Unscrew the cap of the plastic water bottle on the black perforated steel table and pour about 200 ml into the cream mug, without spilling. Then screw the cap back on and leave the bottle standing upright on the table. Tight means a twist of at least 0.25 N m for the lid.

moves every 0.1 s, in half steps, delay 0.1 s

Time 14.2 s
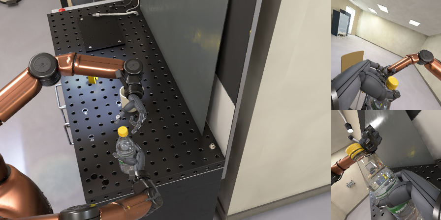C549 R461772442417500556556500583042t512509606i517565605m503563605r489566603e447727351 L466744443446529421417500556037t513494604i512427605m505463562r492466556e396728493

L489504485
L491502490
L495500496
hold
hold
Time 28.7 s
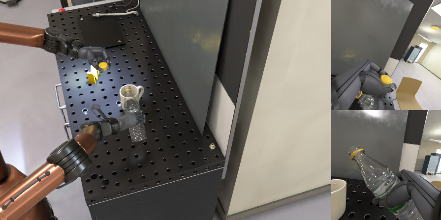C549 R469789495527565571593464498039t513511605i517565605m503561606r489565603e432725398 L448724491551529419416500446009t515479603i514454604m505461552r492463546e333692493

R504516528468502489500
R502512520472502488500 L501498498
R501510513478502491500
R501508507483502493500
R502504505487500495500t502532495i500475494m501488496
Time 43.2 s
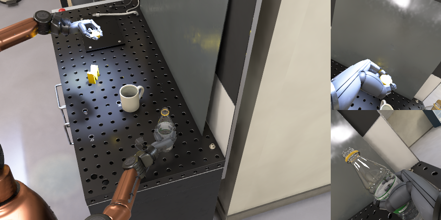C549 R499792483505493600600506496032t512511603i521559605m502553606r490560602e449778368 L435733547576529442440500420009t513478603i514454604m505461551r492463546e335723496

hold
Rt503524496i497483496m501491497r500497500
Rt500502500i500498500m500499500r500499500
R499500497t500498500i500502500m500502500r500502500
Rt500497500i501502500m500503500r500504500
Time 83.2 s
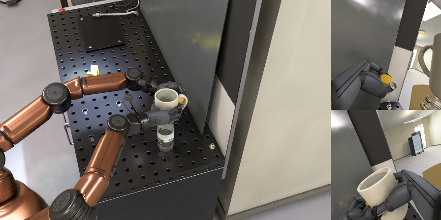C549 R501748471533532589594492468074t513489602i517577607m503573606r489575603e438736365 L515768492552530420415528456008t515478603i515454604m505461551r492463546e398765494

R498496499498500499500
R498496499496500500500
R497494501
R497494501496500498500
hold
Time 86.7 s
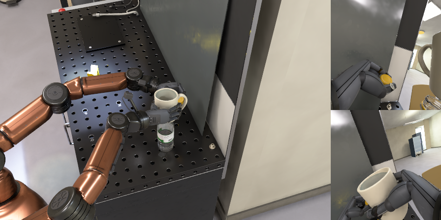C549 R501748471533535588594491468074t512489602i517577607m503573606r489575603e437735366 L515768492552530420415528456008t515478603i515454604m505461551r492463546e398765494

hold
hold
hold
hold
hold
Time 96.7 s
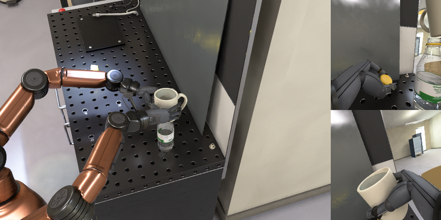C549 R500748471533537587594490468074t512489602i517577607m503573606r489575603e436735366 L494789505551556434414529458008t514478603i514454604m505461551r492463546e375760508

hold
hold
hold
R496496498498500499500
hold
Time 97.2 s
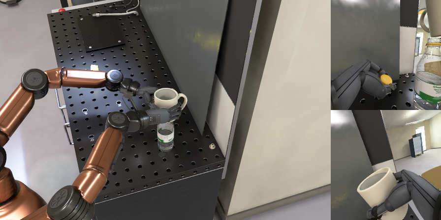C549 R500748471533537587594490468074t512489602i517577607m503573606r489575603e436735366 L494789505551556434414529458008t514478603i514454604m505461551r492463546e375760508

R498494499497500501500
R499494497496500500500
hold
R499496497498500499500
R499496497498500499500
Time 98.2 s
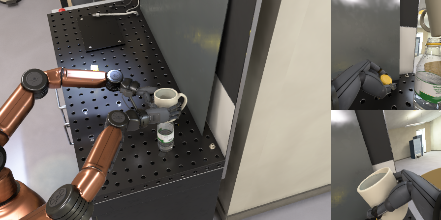C549 R500748471533540585594488469074t512489602i517577607m503573606r489575603e436734367 L494789505551556434414529458008t514478603i514454604m505461551r492463546e375760508

hold
hold
hold
hold
hold
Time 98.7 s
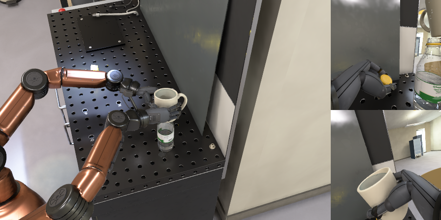C549 R500748471533540585594488469074t512489602i517577607m503573606r489575603e436734367 L494789505551556434414529458008t514478603i514454604m505461551r492463546e375760508

R498496499497500501500
hold
hold
hold
hold
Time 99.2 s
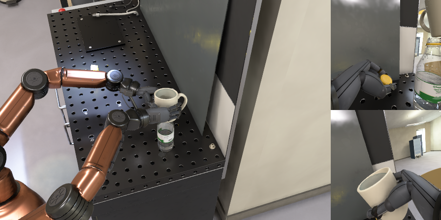C549 R501748471533541585594488469074t512489602i517577607m503573606r489575603e436734367 L494789505551556434414529458008t514478603i514454604m505461551r492463546e375760508

hold
hold
hold
R496496498498500499500
hold
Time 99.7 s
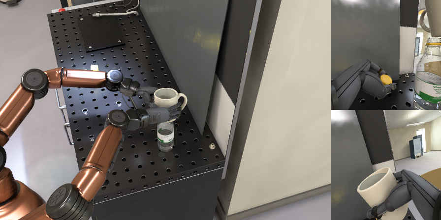C549 R500748471533541585594488469074t512489602i517577607m503573606r489575603e436734367 L494789505551556434414529458008t514478603i514454604m505461551r492463546e375760508

R498494499
hold
R498496499
Lt501472489
hold
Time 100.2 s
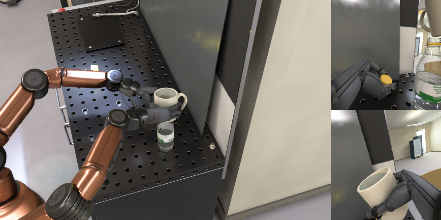C549 R500748472533542584594487469074t512489602i517577607m503573606r489575603e436733367 L494789505551556434414529458008t514478603i514454604m505461551r492463546e375760508

Ri499489501r501495500
hold
hold
hold
hold
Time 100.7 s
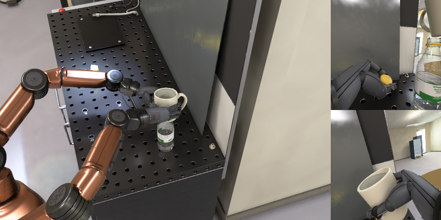C549 R500748472533542584594487469074t512489602i516577607m503573606r489575603e436733367 L494789505551556434414529458008t514478603i514454604m505461551r492463546e375760508

R498496499498500499500
hold
hold
hold
hold
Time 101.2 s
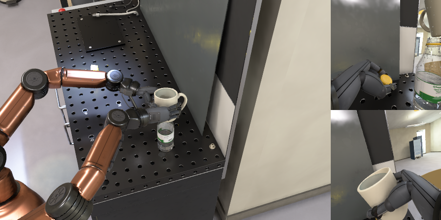C549 R500748472533542584594487469074t512489602i516577607m503573606r489575603e435733368 L494789505551556434414529458008t514478603i514454604m505461551r492463546e375760508

hold
hold
hold
hold
R498496499497500501500
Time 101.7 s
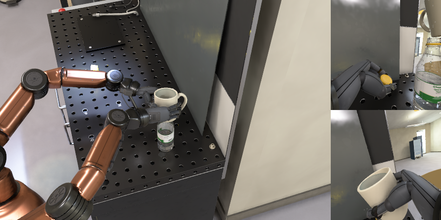C549 R500748472533542584594487469074t512489602i516577607m503573606r489575603e435733368 L494789505551556434414529458008t514478603i514454604m505461551r492463546e375760508

hold
hold
hold
R498494499
hold
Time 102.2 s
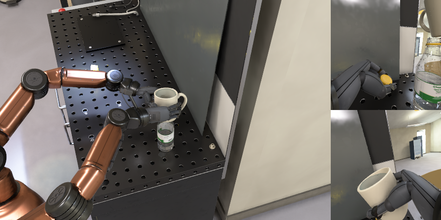C549 R500748472533544584594487469074t512489602i516577607m503573606r489575603e435733368 L494789505551556434414529458008t514478603i514454604m505461551r492463546e375760508

R498496499498500499500
hold
hold
hold
R497496497502500501500
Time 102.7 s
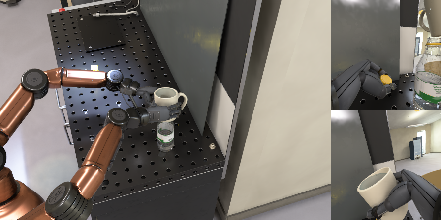C549 R500748472533544583594486469074t512489602i516577607m503573606r489575603e435733368 L494789505551556434414529458008t514478603i514454604m505461551r492463546e375760508

R497496497504500500500
R498496495504500500500
R497498497504500500500
R497498497504500500500
R499498497504500502500i501489501r500495500
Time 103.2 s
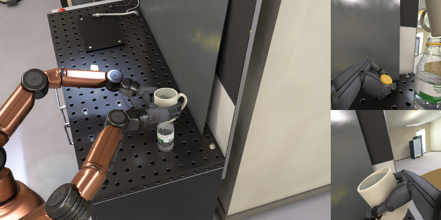C549 R500748471533541585594487469074t512489602i516577607m503573606r489575603e436733367 L494789505551556434414529458008t514478603i514454604m505461551r492463546e375760508

hold
R499496497502500501500
hold
hold
hold
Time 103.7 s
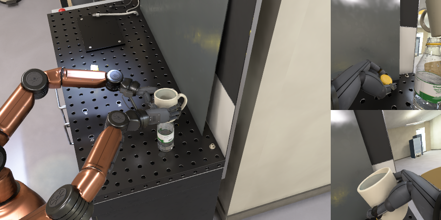C549 R500748471533540586594489469074t512489602i517577607m503573606r489575603e436734367 L494789505551556434414529458008t514478603i514454604m505461551r492463546e375760508

hold
hold
hold
hold
hold
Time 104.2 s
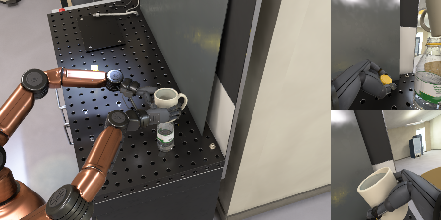C549 R500748471533540586594489469074t512489602i517577607m503573606r489575603e436734367 L494789505551556434414529458008t514478603i514454604m505461551r492463546e375760508

hold
hold
hold
hold
hold
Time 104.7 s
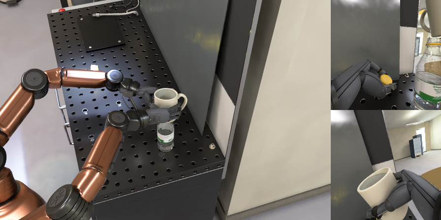C549 R500748471533540586594489469074t512489602i517577607m503573606r489575603e436734367 L494789505551556434414529458008t514478603i514454604m505461551r492463546e375760508

hold
hold
hold
hold
hold
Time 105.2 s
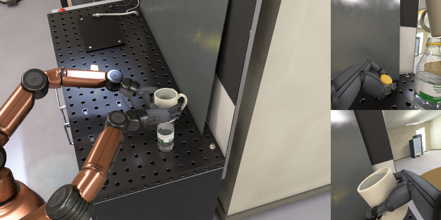C549 R500748471533540586594489469074t512489602i517577607m503573606r489575603e436734367 L494789505551556434414529458008t514478603i514454604m505461551r492463546e375760508

hold
Lt502472488i503518491
hold
hold
R498496499498500499500
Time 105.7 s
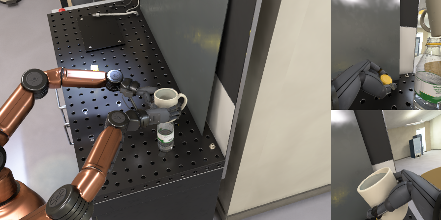C549 R500748471533540586594489469074t512489602i517577607m503573606r489575603e436734367 L494789505551556434414529458008t514478603i514454604m505461551r492463546e375760508

R498496499496500498500
R497494501496500500500
R497494503494500500500
R497494503494500500500
R496494505494500500500
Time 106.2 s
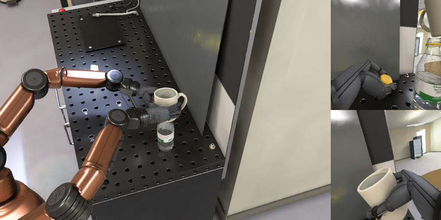C549 R500748472533543584594487469074t512489602i517577607m503573606r489575603e435733368 L494789505551556434414529458008t515478603i514454604m505461551r492463546e375760508

R497496503492500499500
R497496503492500499500
R497494501
R497494501496500500500
hold
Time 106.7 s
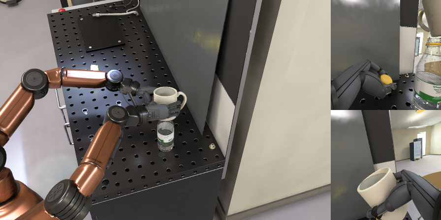C549 R500747473534547582594485470074t512489602i517577607m503573606r489575603e434733370 L494789505551556434414529458008t515478603i514454604m505461551r492463546e375760508

R498496499
hold
hold
hold
R499496497504500500500
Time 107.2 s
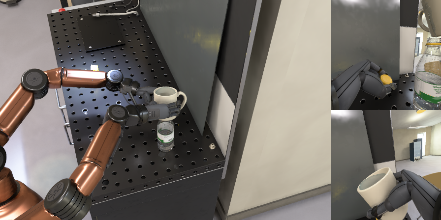C549 R500747473534548581594484470074t512489602i517577607m503573606r489575603e434733370 L494789505551556434414529458008t515478603i514454604m505461551r492463546e375760508

R498498495508500501500e509508489
R499498493508500501500e510508487
R499498493508500501500e505504489
R499498493509500499500e502502490
R498498495509500499500
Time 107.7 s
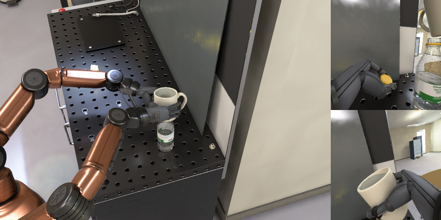C549 R500748472533543584594487469074t512489602i517577607m503573606r489575603e436734368 L494789505551556434414529458008t515478603i514454604m505461551r492463546e375760508

hold
hold
R499496497
hold
hold
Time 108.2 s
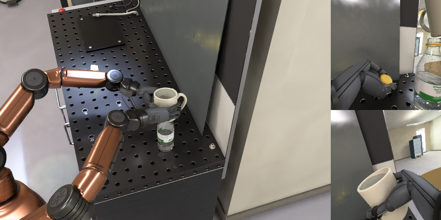C549 R500748472533540585594488469074t512489602i517577607m503573606r489575603e436734367 L494789505551556434414529458008t515478603i514454604m505461551r492463546e375760508

hold
hold
hold
hold
hold
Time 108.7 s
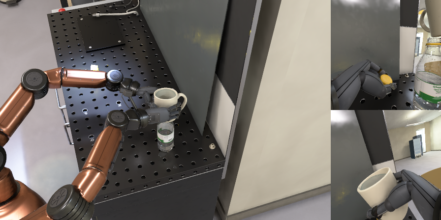C549 R500748472533540585594488469074t512489602i517577607m503573606r489575603e436734367 L494789505551556434414529458008t515478603i514454604m505461551r492463546e375760508

hold
hold
hold
hold
hold
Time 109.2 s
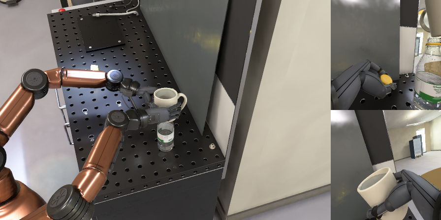C549 R500748472533540585594488469074t512489602i517577607m503573606r489575603e436734367 L494789505551556434414529458008t515478603i514454604m505461551r492463546e375760508

hold
hold
hold
hold
Lt500472488
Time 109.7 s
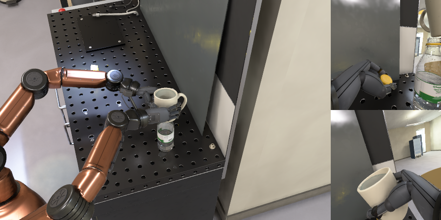C549 R500748472533540585594488469074t512489602i517577607m503573606r489575603e436734367 L494789505551556434414529458008t515478603i514454604m505461551r492463546e375760508

hold
hold
hold
hold
hold
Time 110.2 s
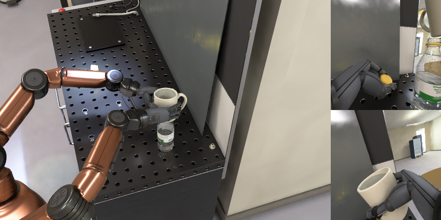C549 R500748472533540585594488469074t512489602i517577607m503573606r489575603e436734367 L494789505551556434414529458008t514478603i514454604m505461551r492463546e375760508

hold
R498496499497500501500
R497496501496500500500
R497494503494500500500
R498494506492500499500
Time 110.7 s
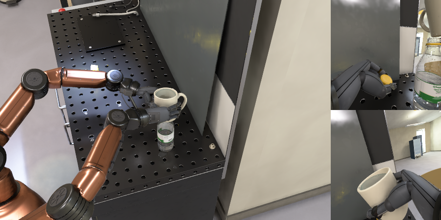C549 R500748472533542584594488469074t512489602i517577607m503573606r489575603e436734368 L494789505551556434414529458008t514478603i514454604m505461551r492463546e375760508

R497494507492500499500
R497494507491500501500
R498494506489500500500
R496494505490500498500
R496496505494500500500
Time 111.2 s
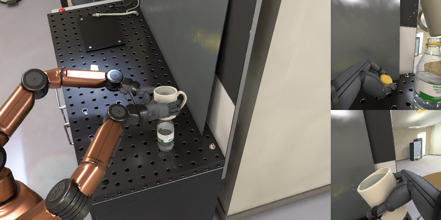C549 R500747474534549581594484470074t512489602i517577607m503573606r489575603e435734371 L494789505551556434414529458008t514478603i514454604m505461551r492463546e375760508

R498496504496500500500
hold
R498496499498500499500
R498496499496500498500
hold
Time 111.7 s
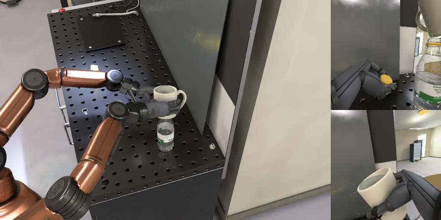C549 R500747475534551579594483471074t512489602i517577607m503573606r489575603e434733373 L494789505551556434414529458008t514478603i514454604m505461551r492463546e375760508

hold
R498494499497500501500
hold
R498496499498500499500
hold
